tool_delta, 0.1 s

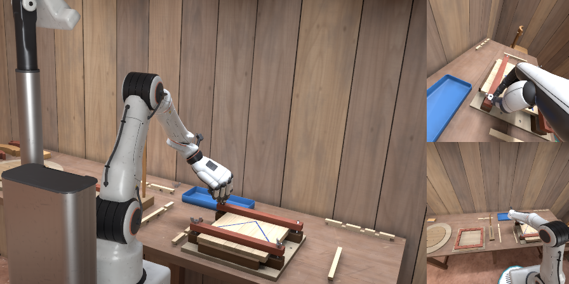R 68 674 1607, 14 95 28, 89 0 -46, 0, tips 22 58 176, 24 78 178, 9 64 89, -14 61 79, -32 59 72. Base. Camera 790, 2 27 96, 100 -6 0

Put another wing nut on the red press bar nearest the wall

R500497501495499516500t503516494i502483493m500500500r500500500l501500500 B500500500
